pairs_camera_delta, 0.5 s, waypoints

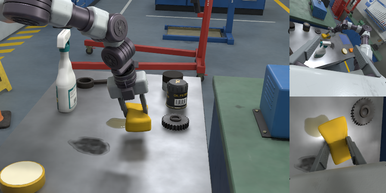R -26 51 1191, 20 75 64, 98 -17 -10, 49. L -393 -423 1290, 71 54 -45, -53 -1 -85, 104. Camera 601, 3 -91 -41

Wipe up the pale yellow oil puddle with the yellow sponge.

R: position x=-18 y=+0 z=+36 rotation rx=+0.6 ry=-1.8 rz=-0.8 grip=-1 | L: position x=+0 y=+0 z=+0
